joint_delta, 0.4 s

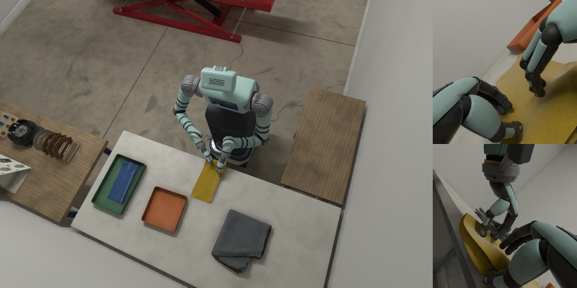R joints 22 28 -39 122 21 -35 25, 451 13 10, 45 49 -74, 51 54 67, 41, tips 14 12 105, 18 66 105, 3 66 106. L joints 25 13 -30 128 16 -104 68, 484 88 19, 32 -2 -95, -95 3 -32, 23, tips 15 -22 104, 18 -57 105, 4 -57 105. Torso joints 173. Base. Camera 826 362 1580, -30 -21 -93, -35 93 -10

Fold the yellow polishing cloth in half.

R502501500497500503499497t495503499i500500500m500500500 L497509505499503509497496t498497499i500503499m500502499 B500500500
